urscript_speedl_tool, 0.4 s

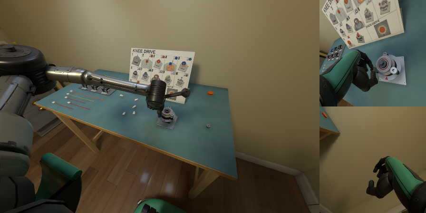R 555 319 120, 54 71 45, 8 -58 81, 15, tips 17 26 107, 17 68 108, 6 43 74, -10 40 66, -21 39 60. L -22 384 371, -1 100 -1, 16 0 -99, 3, tips 17 -34 106, 18 -60 107, 7 -43 69, -10 -40 61, -21 -39 55. Base. Head 22 36. Camera 451, -3 68 74, 100 5 0

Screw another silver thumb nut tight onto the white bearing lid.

speedl(in_tool([0.000, 0.000, 0.000, 0.00, 0.00, 0.00]), a=5) # right
rq_move(217) # right
set_thumb([0.000, 0.000, 0.000]) # right
set_index([0.000, 0.000, 0.000]) # right
set_middle([0.000, 0.000, 0.000]) # right
set_ring([0.000, 0.000, 0.000]) # right
set_little([0.000, 0.000, 0.000]) # right
speedl(in_tool([0.002, -0.005, 0.002, 0.00, -0.02, 1.88]), a=5) # left
rq_move(255) # left
set_thumb([-0.001, 0.007, 0.005]) # left
set_index([-0.002, -0.008, 0.005]) # left
set_middle([0.000, 0.000, -0.007]) # left
set_ring([0.000, 0.000, -0.003]) # left
set_little([-0.002, -0.001, -0.006]) # left
set_base([0.000, 0.000, 0.000])
set_head([0.00, 0.00])
